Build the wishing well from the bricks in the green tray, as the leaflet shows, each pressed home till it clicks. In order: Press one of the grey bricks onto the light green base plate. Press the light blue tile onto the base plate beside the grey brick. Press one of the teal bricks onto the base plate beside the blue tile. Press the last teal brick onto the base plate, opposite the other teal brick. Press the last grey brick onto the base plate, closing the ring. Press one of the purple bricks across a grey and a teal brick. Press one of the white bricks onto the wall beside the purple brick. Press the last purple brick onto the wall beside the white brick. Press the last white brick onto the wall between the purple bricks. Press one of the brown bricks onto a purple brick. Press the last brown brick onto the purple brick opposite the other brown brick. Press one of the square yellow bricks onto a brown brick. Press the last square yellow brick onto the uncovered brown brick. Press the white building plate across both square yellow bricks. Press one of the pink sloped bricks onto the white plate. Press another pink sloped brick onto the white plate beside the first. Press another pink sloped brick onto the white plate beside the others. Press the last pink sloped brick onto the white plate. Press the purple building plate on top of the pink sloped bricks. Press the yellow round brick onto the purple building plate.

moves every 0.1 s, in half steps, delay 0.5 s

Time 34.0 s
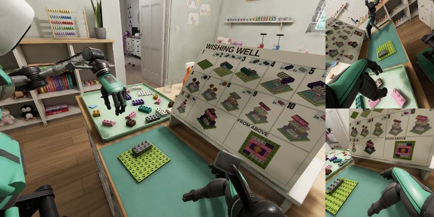C528 R529581303451572549571500570096t515488623i521606624m504606625r487607622l472604602e492532191 L454573374499600500419500558046t515484624i524422626m506423625r490459566l479461560e358553401

Lm501501494
Lm500500497
L498500501t500497501i500504501
L493502508t500491502i500509502
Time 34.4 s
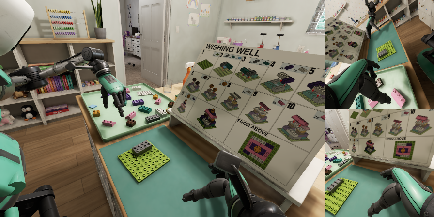C528 R529581303451572549571500570096t515488623i521606624m504606625r487607622l472604602e492532191 L454573374500600500419500558069t515510624i517396624m506456581r490459566l479461560e359553401

L487502515500498500500t500486501i500511501
L475504527500496500500t500487500i500513497
L462508540500494500500t500491496i500512493
L451512554500492500500t500492491i500512486
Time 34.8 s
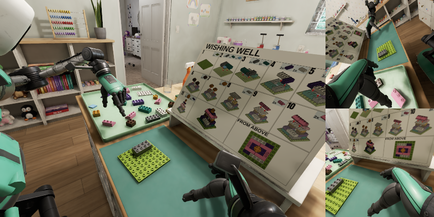C528 R529581303451572549571500570096t515488623i521606624m504606625r487607622l472604602e492532191 L454573374499600500419500558071t515512623i515395624m506456574r490459566l479461560e358553401

L441514564500490500500t501489483i501511485
L436514568500490500500t501491486i501508490
L437512569500490500500t500496492i501503496
L439512568500490500500t500496496i500501499
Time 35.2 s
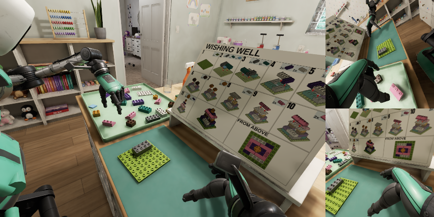C528 R529581303451572550571500570096t515488623i521606624m504606625r487607622l472604602e492532191 L449574380500600500417500556047t515496624i515412622m506456574r490459566l479461560e351551399

L439514568500490500500t499499500i500503499
L439514568501490502500t500501500i500501500
L439512565501490502500t500499500
L446512557500490500500t501498499i500499500
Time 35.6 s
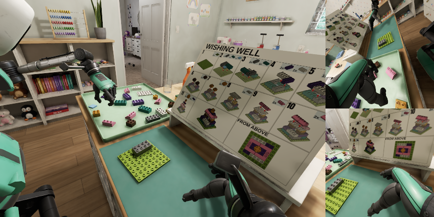C528 R529581303451572550571500570096t515488623i521606624m504606625r487607622l472604602e492532191 L436577394500600500413500550030t516485608i516424608m506456574r490459566l479461560e336544393

L455510550500492500500
L465508540500494500500
L472506529
L482504519501498502500
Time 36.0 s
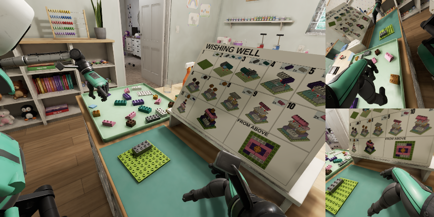C528 R529581303451572550571500570096t515488623i521606624m504606625r487607622l472604602e492532191 L424580407500600500410500544028t516484608i516425608m506456574r490459566l479461560e329537388

L490502510501498502500
L495500504
hold
hold
